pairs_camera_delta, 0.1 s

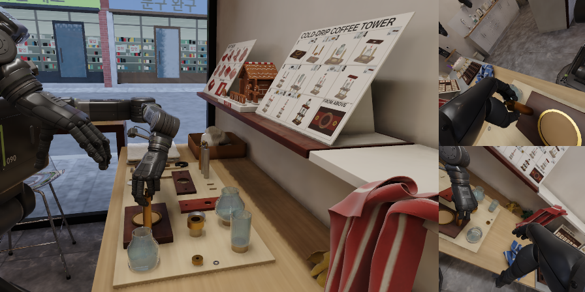R -280 30 560, -2 96 28, 99 -3 16, 96, tips 15 -12 123, 21 106 124, 4 106 125, -13 107 122, -28 104 102. L -208 152 830, -1 96 28, 29 -26 92, 18, tips 14 -29 124, 24 -61 125, 6 -61 125, -10 -43 56, -22 -41 51. Base. Camera 1281, 2 -96 -27

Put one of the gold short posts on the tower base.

R: position x=+0 y=+0 z=+0 thumb thumb_x=+0 thumb_y=+0 thumb_z=+0 | L: position x=-1 y=+0 z=+0 rotation rx=-0.4 ry=+26.8 rz=+7.6 grip=-15 thumb thumb_x=+0 thumb_y=-11 thumb_z=-3 index index_x=-1 index_y=+5 index_z=-2 middle middle_x=+0 middle_y=+8 middle_z=-3 ring ring_x=+0 ring_y=+1 ring_z=+0 little little_x=+0 little_y=+0 little_z=+0 | base forward=+0 left=+0 turn_left=+0.0
